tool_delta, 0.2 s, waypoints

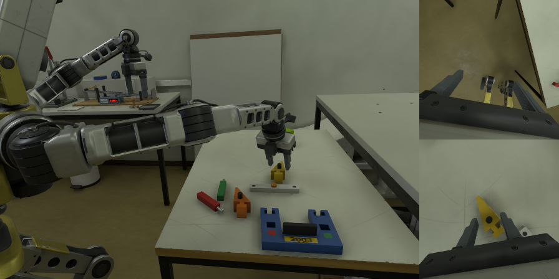R 210 396 806, 21 94 27, 78 0 -62, 50. L -302 178 1076, 0 100 0, 68 0 -73, 110. Base. Camera 1169, -2 35 94, 100 6 0

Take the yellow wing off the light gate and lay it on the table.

R506500479 L500500500 B500500500
